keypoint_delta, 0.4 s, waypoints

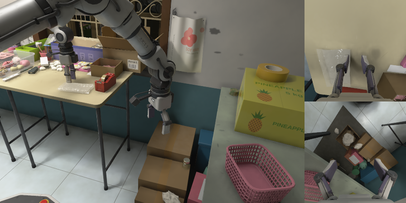R 40 469 635, 0 100 0, -47 0 88, 96. L -401 477 1025, 0 100 0, 16 0 99, 34. Camera 1253, 2 50 86, 100 -4 0

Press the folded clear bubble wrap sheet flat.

R500500500500500499500500499 L500514503500499501499500501
